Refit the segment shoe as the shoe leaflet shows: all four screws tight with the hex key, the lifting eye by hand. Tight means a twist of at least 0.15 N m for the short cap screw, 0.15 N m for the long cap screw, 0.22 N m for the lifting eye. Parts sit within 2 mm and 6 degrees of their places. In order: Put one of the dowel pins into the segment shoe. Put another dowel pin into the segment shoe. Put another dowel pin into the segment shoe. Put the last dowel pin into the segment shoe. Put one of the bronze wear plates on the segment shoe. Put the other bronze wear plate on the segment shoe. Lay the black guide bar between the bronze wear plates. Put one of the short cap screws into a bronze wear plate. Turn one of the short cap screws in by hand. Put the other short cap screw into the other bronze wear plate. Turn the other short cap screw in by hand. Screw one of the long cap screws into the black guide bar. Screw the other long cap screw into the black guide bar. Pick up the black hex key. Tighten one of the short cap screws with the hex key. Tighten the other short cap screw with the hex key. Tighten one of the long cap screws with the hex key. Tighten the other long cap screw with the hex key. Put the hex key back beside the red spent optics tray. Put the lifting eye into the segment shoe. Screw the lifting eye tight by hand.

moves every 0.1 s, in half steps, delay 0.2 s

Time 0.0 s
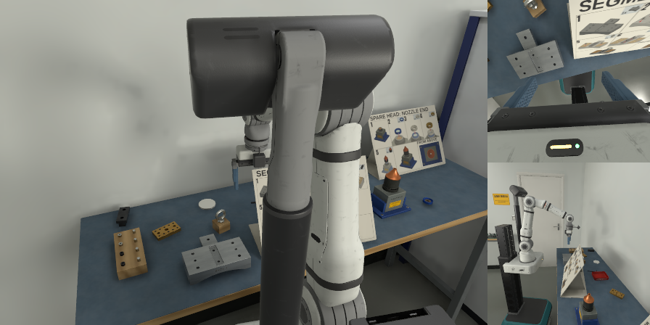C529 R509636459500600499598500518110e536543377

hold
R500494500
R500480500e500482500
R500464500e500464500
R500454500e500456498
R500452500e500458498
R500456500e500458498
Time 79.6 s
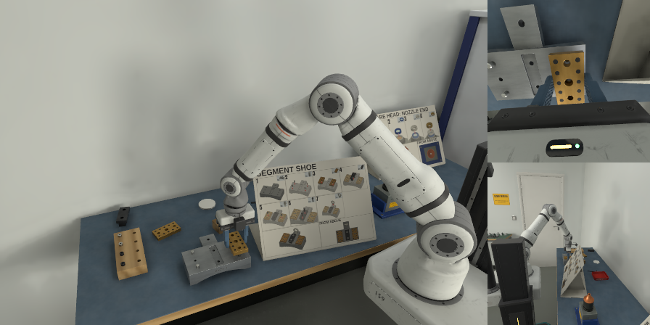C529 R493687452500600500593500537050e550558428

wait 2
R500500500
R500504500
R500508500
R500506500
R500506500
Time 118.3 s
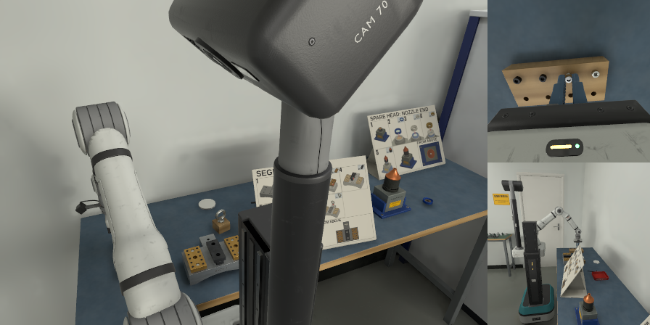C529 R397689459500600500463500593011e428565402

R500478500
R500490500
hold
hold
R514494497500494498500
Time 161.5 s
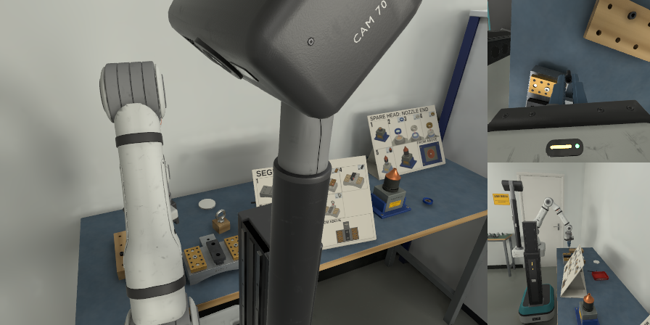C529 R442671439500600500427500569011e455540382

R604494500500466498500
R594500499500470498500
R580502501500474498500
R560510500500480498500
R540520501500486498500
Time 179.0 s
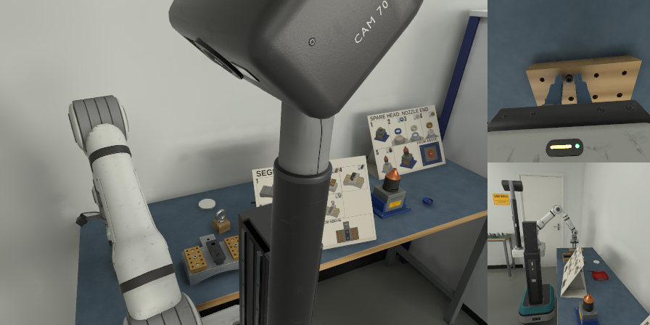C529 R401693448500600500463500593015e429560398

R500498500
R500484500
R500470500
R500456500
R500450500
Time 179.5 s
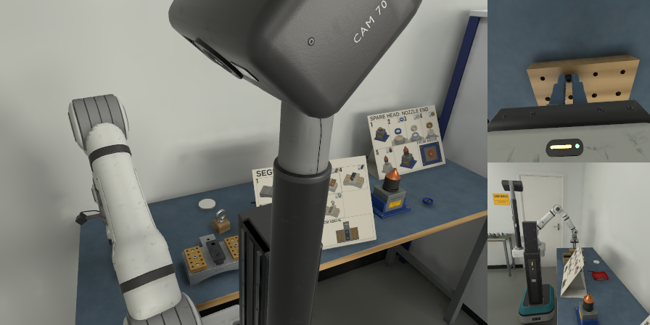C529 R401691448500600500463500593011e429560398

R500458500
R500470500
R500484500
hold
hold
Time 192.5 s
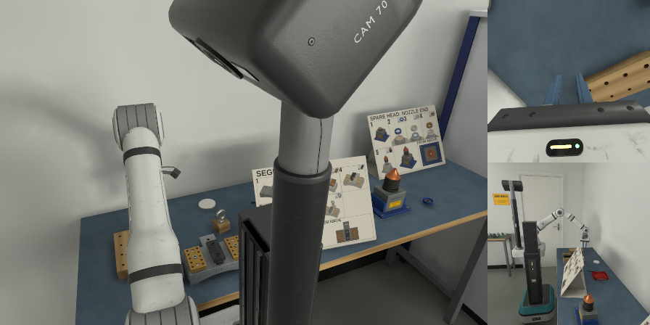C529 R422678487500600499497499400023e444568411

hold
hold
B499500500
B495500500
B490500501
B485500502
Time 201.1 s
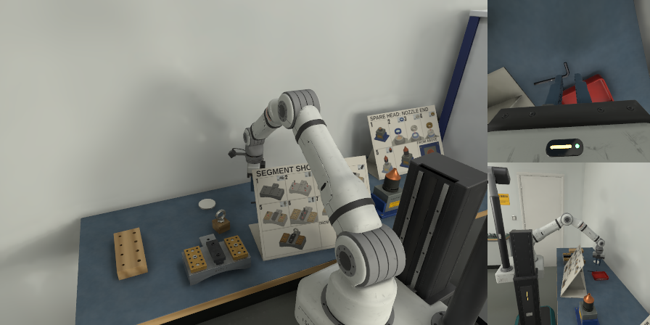C529 R510687532500600500504500600020e536575460

R500530500500490500500
R500532502500494500500
R500528500
R500514500
hold
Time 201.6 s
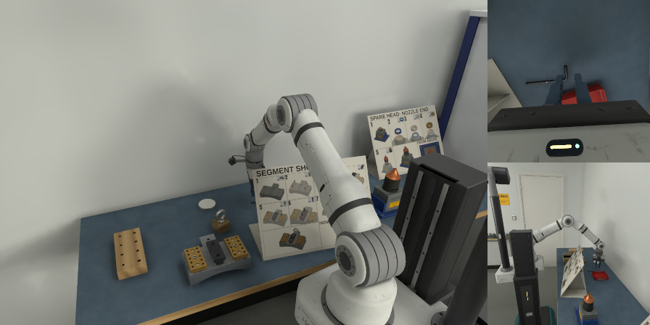C529 R510693532500600500490500600020e535579462

R500500500
hold
hold
R500504498
R500508496502500498500
R500510496
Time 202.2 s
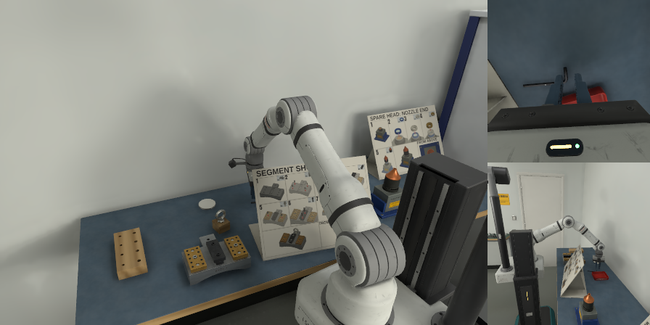C529 R510696533500600500489500599020e535580463

R500510496
R500512496
R500512498
R500510498
R500510496
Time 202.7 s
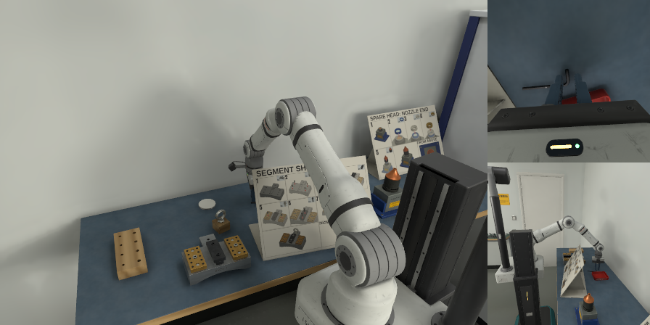C529 R510699532500600500489500599020e534581463

R500510496
R500510498
R500510500
R500510500
R500508500
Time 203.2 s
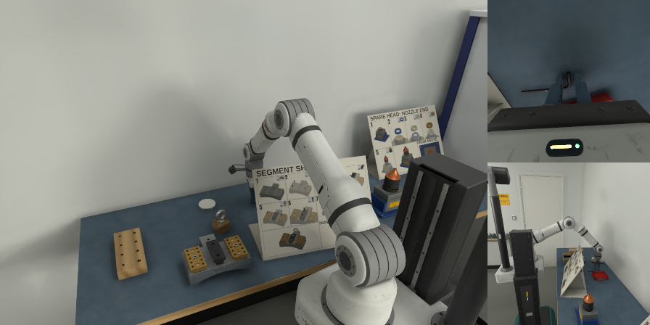C529 R510702531500600500489500599020e534583464

R500508500
R500508500
R500500500
hold
hold
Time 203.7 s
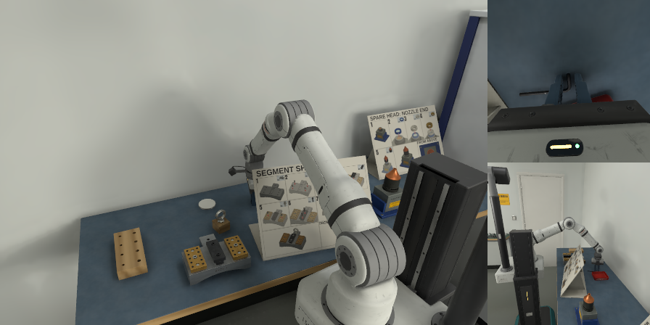C529 R510703531500600500489500599020e534584464

hold
hold
hold
R500500500500500500481
R500500498
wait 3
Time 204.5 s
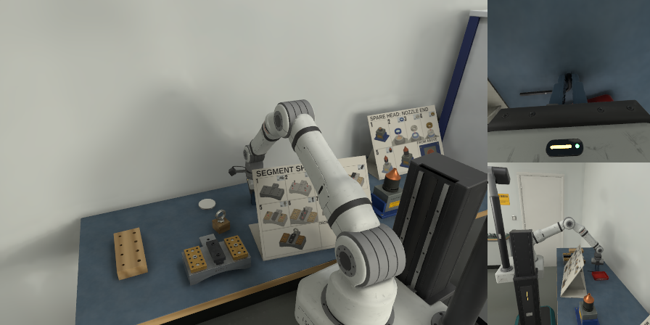C529 R510703531500600500489500599007e534584464

R500496500
R500492500
R500484500
R500474500
R500464500
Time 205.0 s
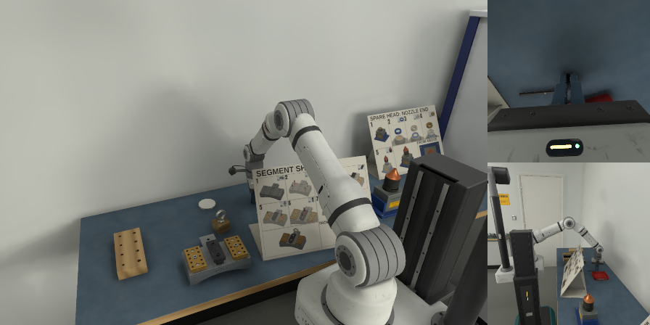C529 R510702531500600500489500599006e534583464

R500462500
R500472500
hold
hold
R498498500
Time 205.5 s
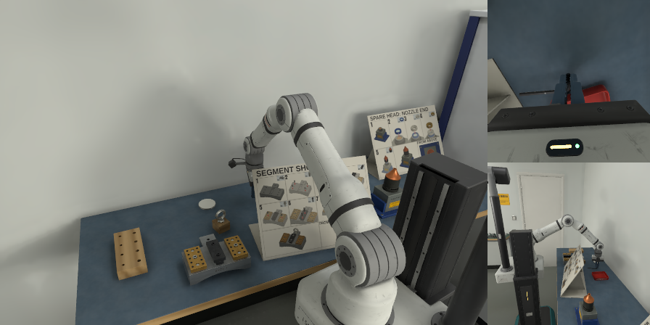C529 R510694531500600500489500599006e535578462

R488488500504500496500
R474476497508502492500
R458464496513504486500
R448452496517506483500
R436438494521506479500
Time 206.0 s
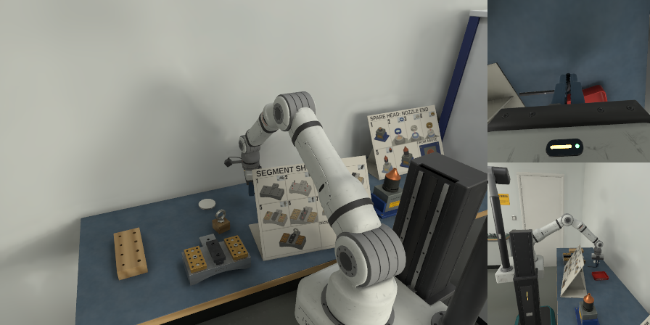C529 R506691531504600504490496599006e533577460

R428430491523508477500
R424428485527508477500
R429434477527508477500
R439442472525506481500
R449454468522506487500
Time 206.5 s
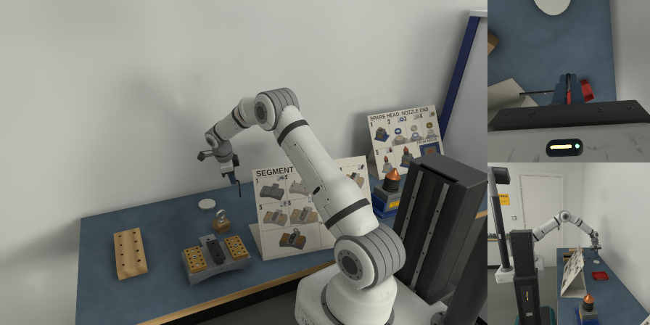C529 R490676529523595522494479598006e520571449

R463468471516504491500
R473476475514502493500
R475478471514502495500
R469474463518502495500
R464472447524502493500
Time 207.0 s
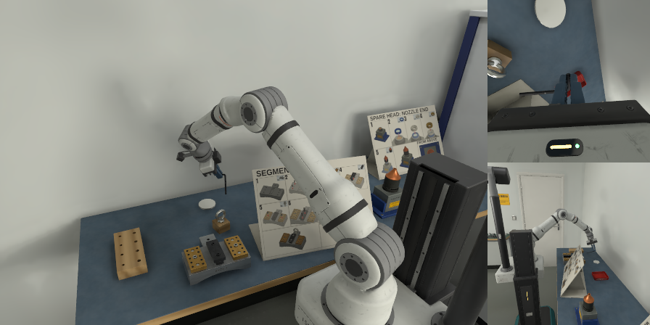C529 R477663521536585539494460592006e511568439

R460470433530502495500
R463476421534500499500
R469482413536498503500
R473488409536498505500
R473488409536498505500
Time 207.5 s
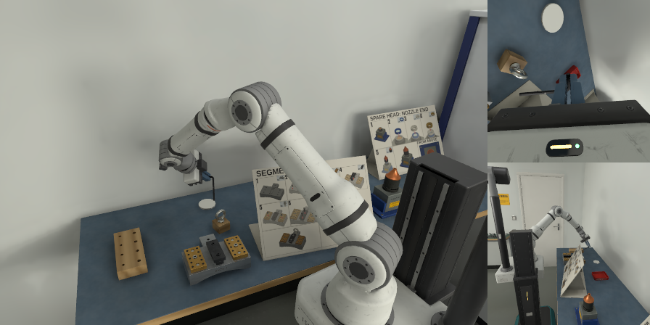C529 R467657504539570560493438578006e505562426

R473488409538498503500
R475490407538498503500
R475490407538498501500
R475488407538498501500
R477488407538498501500
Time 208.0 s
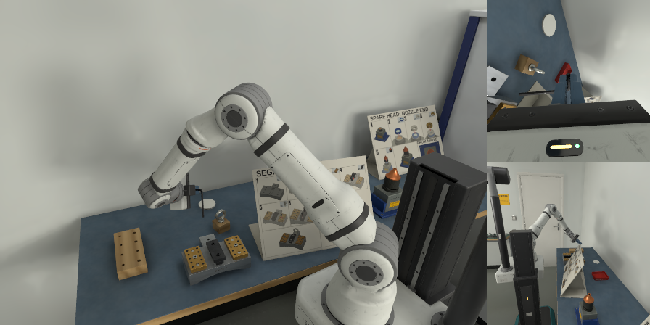C529 R460653479535546582494414551006e499558408

R479492409536498501500
R487500413536496505500
R495508420534494507500
R502514432530494507500
R506520448524494507500
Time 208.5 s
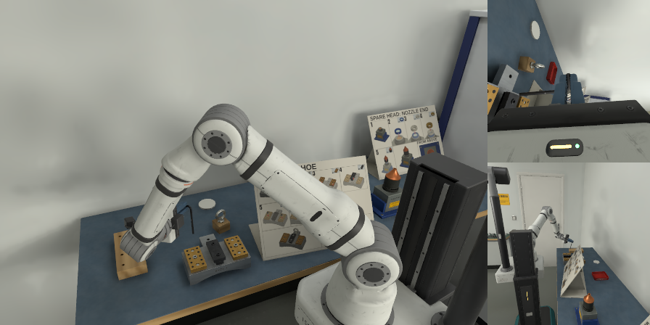C529 R454652454530516594496402519006e489564393

R505530464516494505500
R505540474510496502500
R503540486506500502500
R500530496
R500516502500500500500
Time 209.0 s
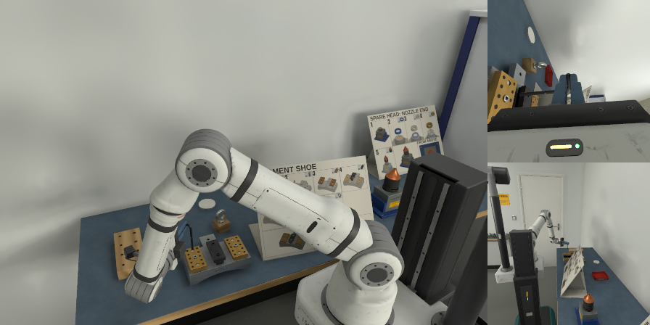C529 R455658443525502597499400502006e481573384

hold
hold
hold
R506504496500498498500
R510508494500496498500
hold
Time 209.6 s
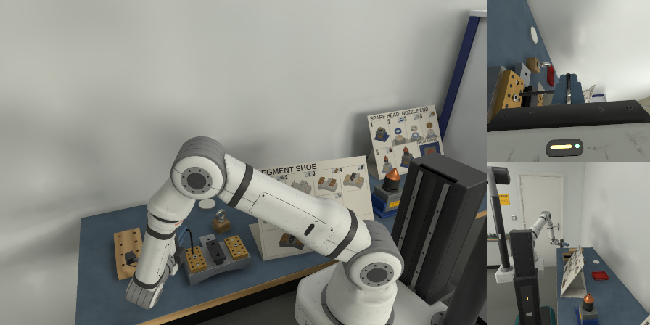C529 R455662443526501597500400501006e479577384

hold
hold
R500502500
R502508500
R502510502
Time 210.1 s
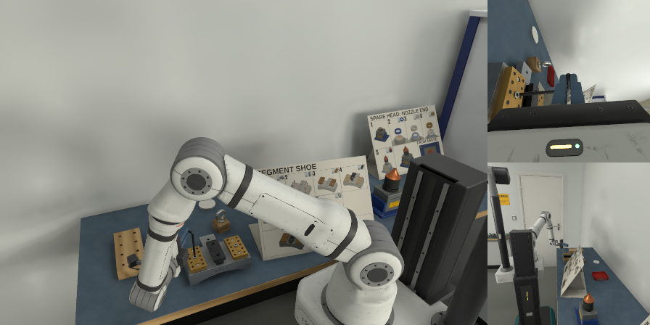C529 R456663442524500597499400501006e479577383

R500510502
hold
R500504500
hold
hold
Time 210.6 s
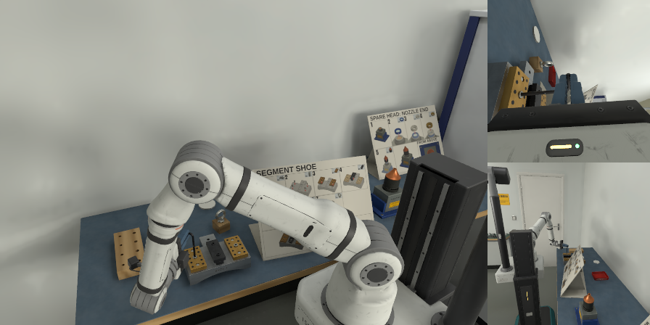C529 R456666442524500597499400501006e478579383

R500498500
hold
hold
R500498500
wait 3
R500502500
R502504500500502500517
hold
R500502500
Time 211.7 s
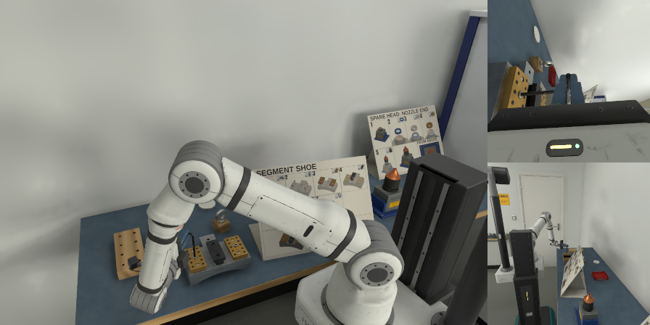C529 R456666442524500597499400501006e478579383

hold
hold
hold
R500498498
R497498486
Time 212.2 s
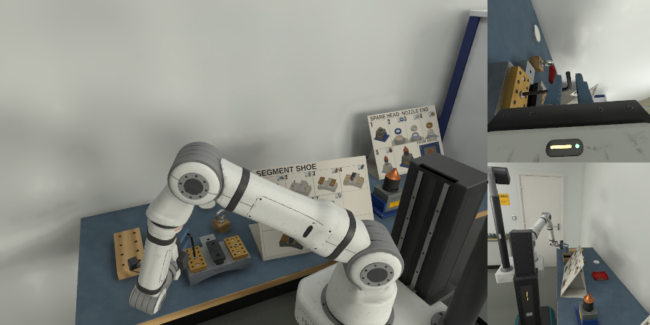C529 R456666442525500597499400501023e477580383

R495500472
R495498464496500502500
R499496466492500502500
R507494476490500504500
R515492483484500505500
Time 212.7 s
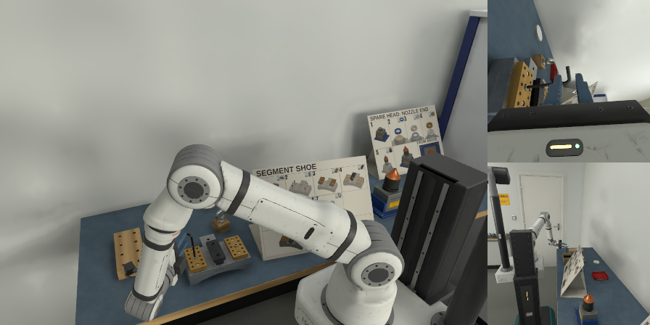C529 R455666436525503597500400503023e478579380

R521488485478498505500
R525488483474498507500
R525488481468500509500
R523488481466500509500
R521490485464500509500
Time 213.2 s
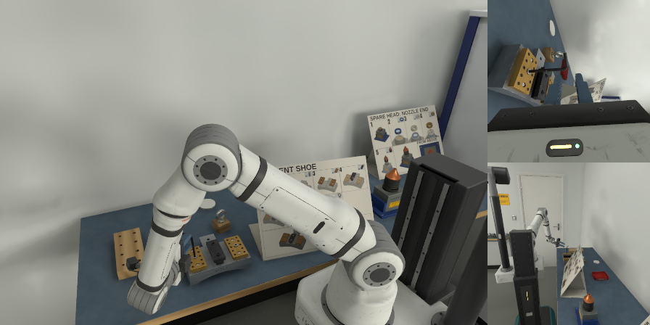C529 R460663431523522595505402521023e485568377

R516494489464500509500
R510498492464502507500
R504500496464502507500
R502500498464502507500
R502498498464500507500
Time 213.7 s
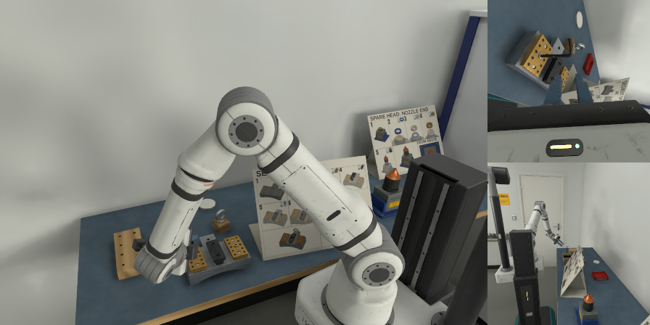C529 R464662427521554582512416552023e500552379

R502496502464500507500
R504494506464502507500
R504488510464502505500
R504484512464502505500
R505480514464502507500
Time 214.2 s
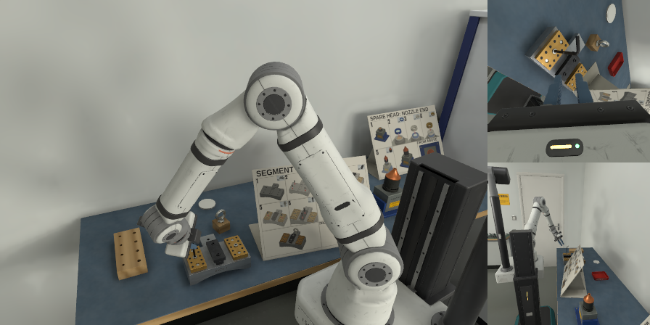C529 R465661428517577561518436575023e512543385

R505478516464502507500
R503480518466500505500
R499486520466500505500
R493494522468502507500
R489502522474502507500
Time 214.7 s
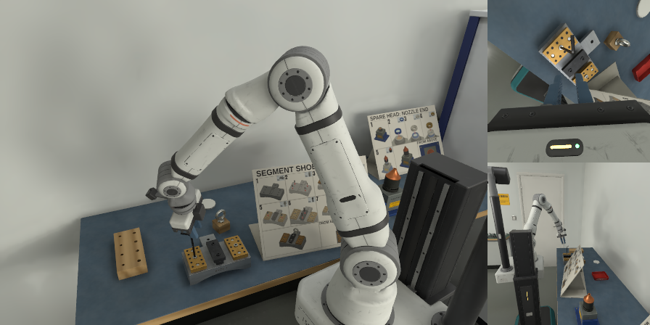C529 R466656432513595529522469592023e523538392

R487510520478500505500
R487516518482500505500
R487524520484500505500
R487532518484500505500
R489544514488500504500
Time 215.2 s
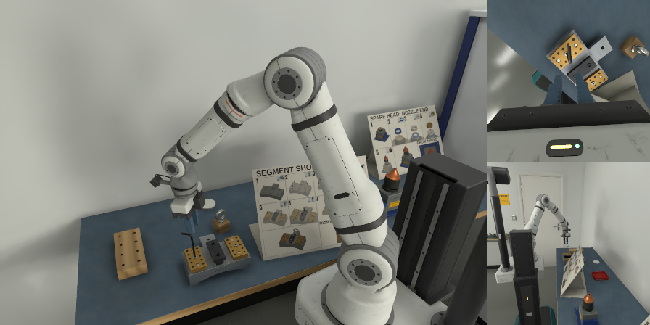C529 R463658437508599509524490597023e523539400

R494552508492500502500
R498544504
R500530502
R500516500
hold
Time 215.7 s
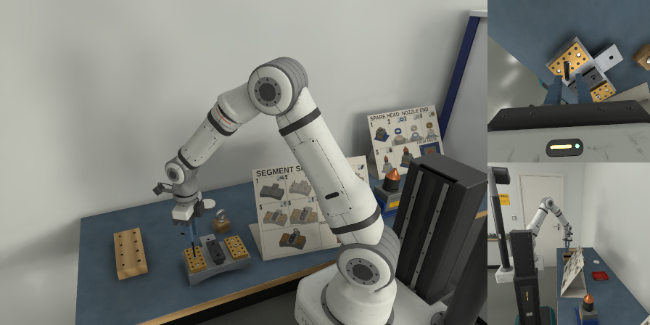C529 R461670440505600498524500597023e516545408

hold
hold
R500512498500500498500
R500526496
R498528498500500498500
R500522500
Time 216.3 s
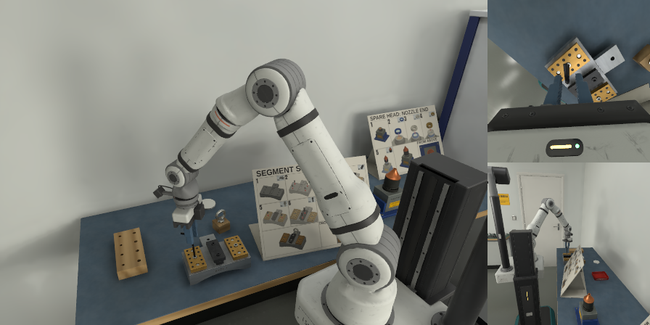C529 R461671440505600499524500597023e514546408

R502512500
hold
R500500500
R500500500500500500478
hold
hold
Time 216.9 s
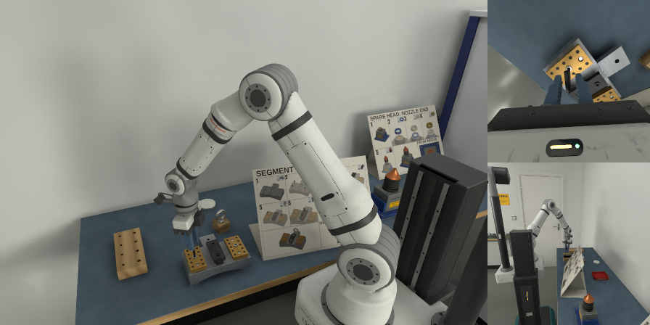C529 R461677439506600499524500597023e512549410

hold
hold
hold
hold
R502500500500500504500
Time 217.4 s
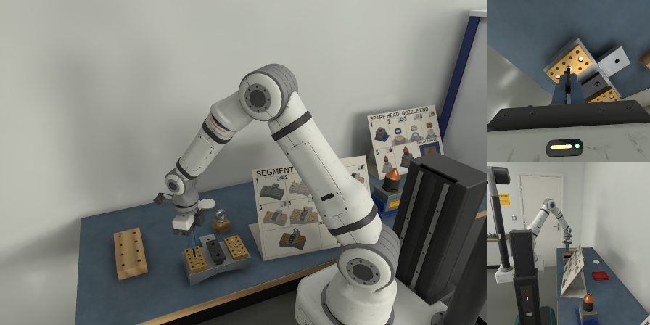C529 R461677439506600499524500597006e511549410

R502500500502500506500
R504500500502500508500
R504500500502500508500
R502498500
hold
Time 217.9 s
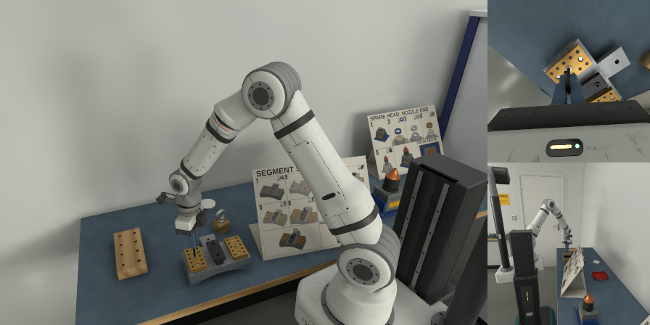C529 R462677439501600500524500597006e513548409

hold
R500500500
hold
hold
hold
R500502500
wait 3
R500502500500506500500
R500502500500532500500
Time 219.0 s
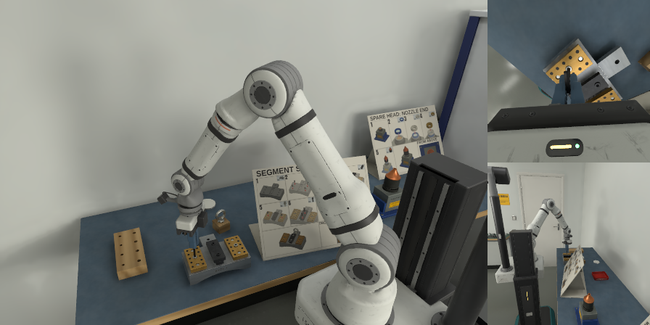C529 R462677439500600500524500597006e514547409

R500502500500564500500
R500502500500590500500
R500502500500604502500
R500502500500610502500
R500502500498612500500
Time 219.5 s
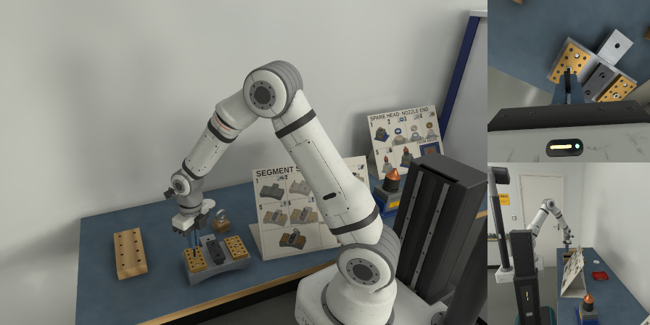C529 R462677439500600500562500579006e514547409

R500502500498612500500
R502502500500612500500
R502502500500612500500
R502502500500612500500
R502502500498612500500
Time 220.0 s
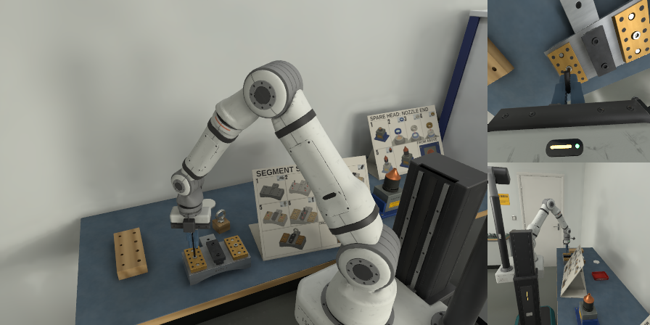C529 R462677439500600500599500487006e514547409

R502502500500610500500
R502502500500610500500
R502502500498612498500
R502502500498612500500
R502502500500604500500
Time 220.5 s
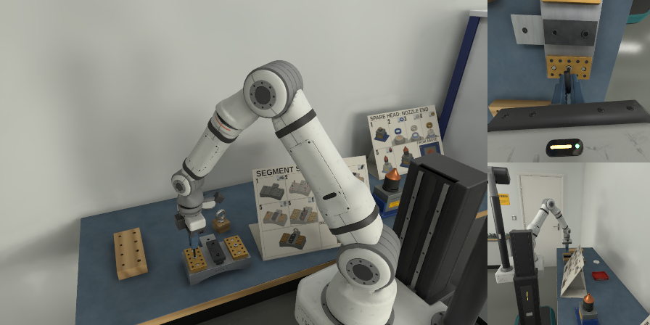C529 R462677439499600500548501412006e514547409

R502500498500564498500
R502500498498522498500
hold
hold
R502494498
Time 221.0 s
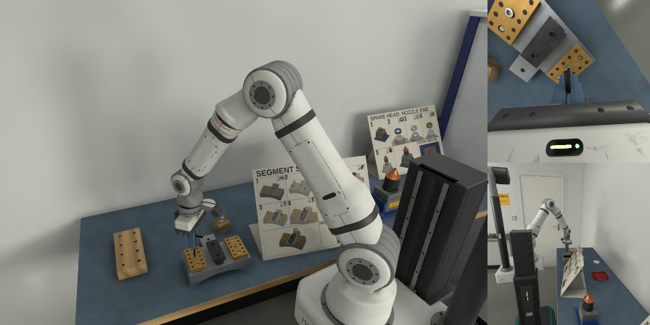C529 R462677439500600500469500405006e514547409

R502488500500494498500
R502488500500468498500
R502494500500438500500
R500498500500412500500
R500500500500396500500
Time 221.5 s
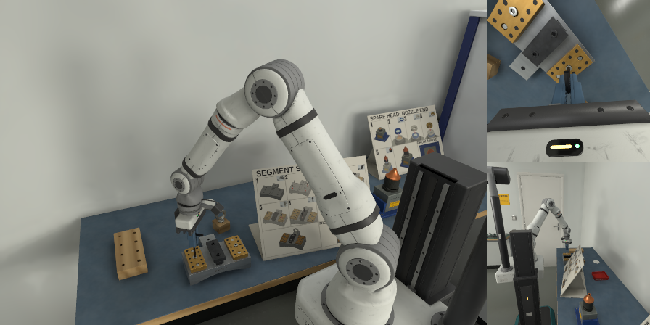C529 R462675439500600500478500402006e515546409

R500500500500390500500
R500500500500390500500
R500500500500390500500
R500498500502388500500
R500498500502388500500
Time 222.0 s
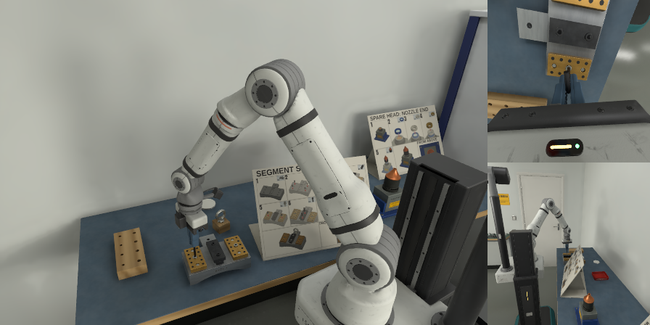C529 R462675439500600500566500425006e515546409

R500500500500390498500
R500500500500390498500
R500500500500388500500
R500500500500388500500
R500500500500390500500
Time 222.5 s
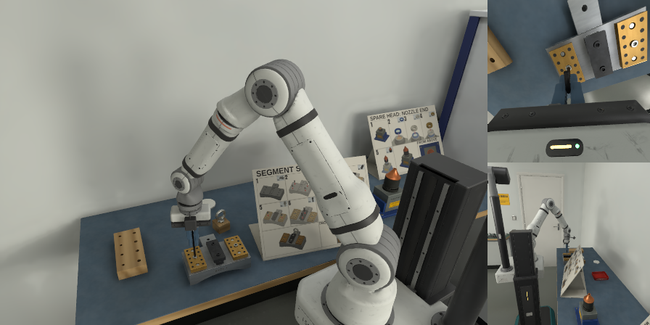C529 R462675439500600500598500519006e515546409

R500500500502390500500
R500500500502388500500
R500498500500388500500
R500500500500390498500
R500500500502390500500
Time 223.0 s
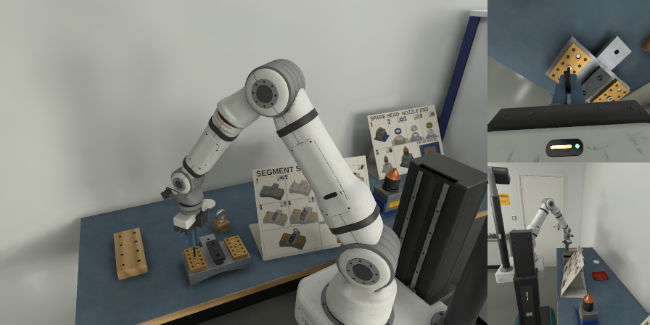C529 R462675439500600500533500595006e515546409

R500500500502388500500
R500498500500388500500
R500500500500390500500
R500500500500390500500
R502500500502388500500
